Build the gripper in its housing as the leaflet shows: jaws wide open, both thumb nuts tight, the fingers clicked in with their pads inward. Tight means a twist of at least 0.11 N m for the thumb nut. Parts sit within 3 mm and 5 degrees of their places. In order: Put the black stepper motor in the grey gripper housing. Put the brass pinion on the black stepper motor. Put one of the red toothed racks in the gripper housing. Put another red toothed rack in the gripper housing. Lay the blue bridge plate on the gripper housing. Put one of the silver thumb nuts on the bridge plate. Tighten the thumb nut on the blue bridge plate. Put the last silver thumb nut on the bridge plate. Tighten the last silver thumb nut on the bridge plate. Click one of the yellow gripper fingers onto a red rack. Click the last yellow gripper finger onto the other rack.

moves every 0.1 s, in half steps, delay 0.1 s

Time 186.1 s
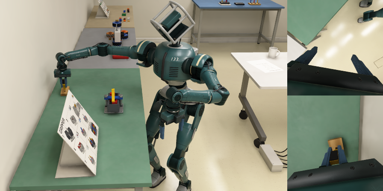C528 R362744746500600497401500486017e429686780 L536721568500600500580500559110e598685605

R597470461
R611472453501504498500
R615476449
R612478450499502497500
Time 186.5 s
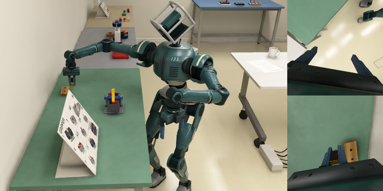C528 R381738738499600497401499488017e435683792 L536720568500600500580500559110e598685605

R609480453499504497500
R613478452
R615478455501504498500
R615478455
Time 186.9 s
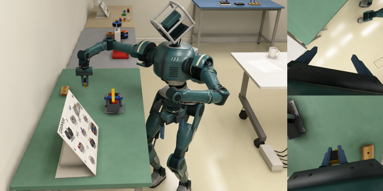C528 R405733727499600497401499490017e438681797 L536720568500600500580500559110e598685605

R611480453501502498500
R612480452501504498500
R611482453
R600488460499502497500e474502454 Le501500498
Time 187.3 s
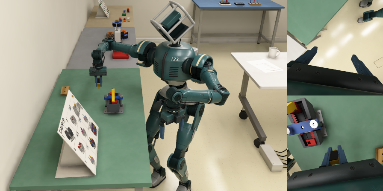C528 R430728717499600498400499493017e436682793 L536720568500600500580500559110e598685605

R585496467e476500455
R563504474501502498500e479502458
R545514482
R526516488
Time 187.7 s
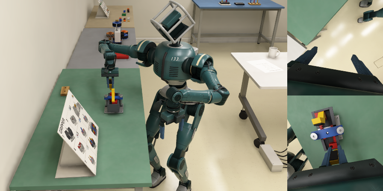C528 R448727710500600498400500494017e431682784 L536721568500600500580500559110e598685605

R511516493
hold
R502502501
hold
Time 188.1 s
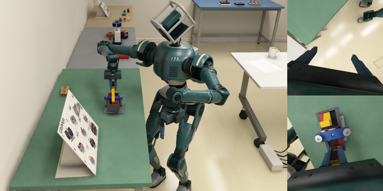C528 R452730708500600498400500494017e429683781 L536721568500600500580500559110e598685605

hold
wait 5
R500504500
R498508499
R498512499
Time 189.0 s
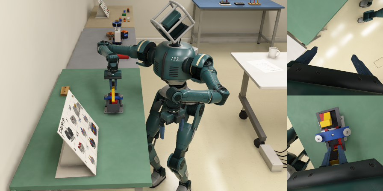C528 R452730708500600498400500494017e429683781 L536721568500600500580500559110e598685605

R501512498
R502508501
hold
R500500500
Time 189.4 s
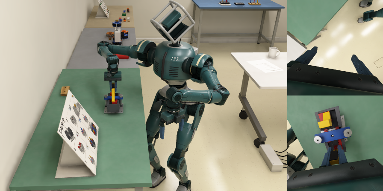C528 R452733708500600498400500494017e429684781 L536721568500600500580500559110e598685605

hold
hold
R500506500
R500512500
R501512498
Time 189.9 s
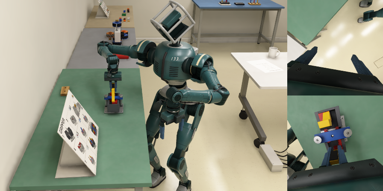C528 R452733708500600498400500494017e429684781 L536721568500600500580500559110e598685605

R501508498
hold
hold
hold
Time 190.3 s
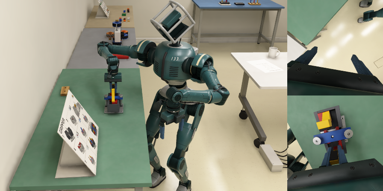C528 R452735708500600497400500494017e429684781 L536720568500600500580500559110e598685605

R499500502
R499496502
hold
hold
R500498500499500502515
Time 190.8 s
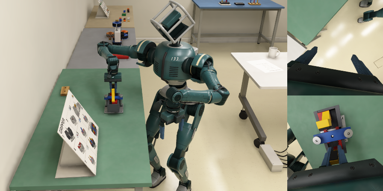C528 R452735708501600498400500494017e429684781 L536721568500600500580500559110e598685605

R500498500499500502510
hold
hold
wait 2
R500480500
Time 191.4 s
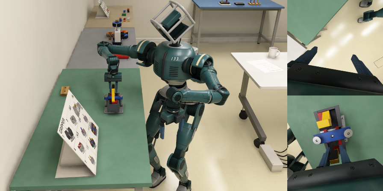C528 R452734708500600498400500494027e429684781 L536720568500600500580500559110e598685605

R498454499
R499426497
R498408495500500500540
R485402494503500499540e490474475 Le501500498
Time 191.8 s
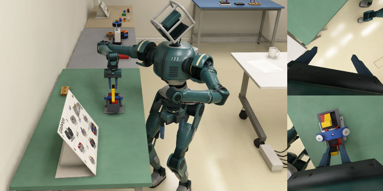C528 R452725708500600497400499494027e429682780 L536721568500600500580500559110e598685605

R469404493504500500540
R464416493504500500540
R468432495503500499540
R474454497502500501540
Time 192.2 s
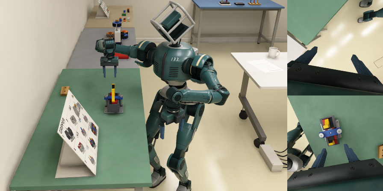C528 R446704706500600499400500494060e427677774 L536720568500600500580500559110e598685605

R481472499502500501540
R491486501
hold
hold
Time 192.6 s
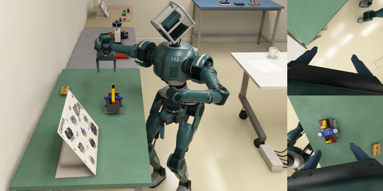C528 R442697706500600500400500494096e426676772 L536720568500600500580500559110e598685605

hold
hold
hold
hold
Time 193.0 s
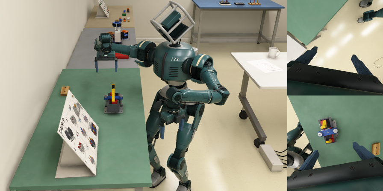C528 R442697706500600500400500494109e427676772 L536721568500600500580500559110e598685605

hold
hold
hold
hold
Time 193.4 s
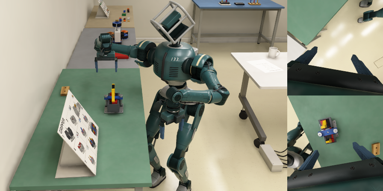C528 R442697706500600500400500494109e427676772 L536721568500600500580500559110e598685605

hold
hold
hold
hold
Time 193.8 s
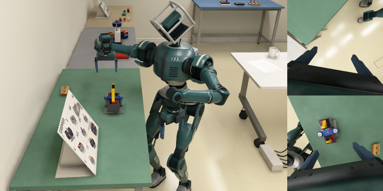C528 R442697706500600500400500494109e427676772 L536721568500600500580500559110e598685605

done
